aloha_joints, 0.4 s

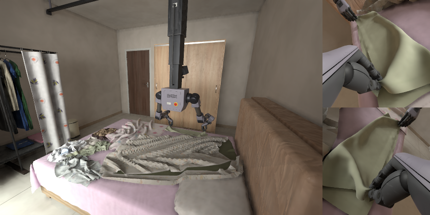R joints 26 10 63 40 -96 -100, 494 -277 536, 1 -9 -100, -12 99 -9, 0, tips 16 35 124, 21 49 125, 5 48 126, -11 47 122, -28 48 109. L joints 10 12 84 49 -90 -83, 434 255 525, 0 0 -100, -12 99 0, 0, tips 9 -41 125, 21 -48 125, 5 -55 128, -11 -47 122, -28 -48 109. Torso joints 273. Base. Camera -1448 -639 1380, 84 48 -25, 50 -87 1
[0.166, 0.217, 1.462, 0.855, -1.564, -1.457, 0.00, 0.009, -0.041, 0.125, 0.021, -0.048, 0.125, 0.005, -0.055, 0.128, -0.011, -0.047, 0.122, -0.028, -0.048, 0.109, 0.452, 0.168, 1.108, 0.703, -1.668, -1.742, 0.00, 0.016, 0.035, 0.124, 0.021, 0.049, 0.125, 0.005, 0.048, 0.126, -0.011, 0.047, 0.122, -0.028, 0.048, 0.109, 0.273, 0.000, 0.000, 0.000]

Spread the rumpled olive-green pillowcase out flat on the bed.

[0.165, 0.218, 1.463, 0.856, -1.564, -1.457, 0.00, 0.020, -0.078, 0.106, 0.019, -0.029, 0.116, 0.005, -0.040, 0.120, -0.010, -0.047, 0.122, -0.028, -0.048, 0.109, 0.360, 0.050, 1.367, 0.364, -1.752, -1.651, 0.00, 0.020, 0.067, 0.109, 0.019, 0.030, 0.116, 0.005, 0.038, 0.120, -0.011, 0.047, 0.122, -0.029, 0.049, 0.109, 0.273, 0.000, 0.000, 0.000]
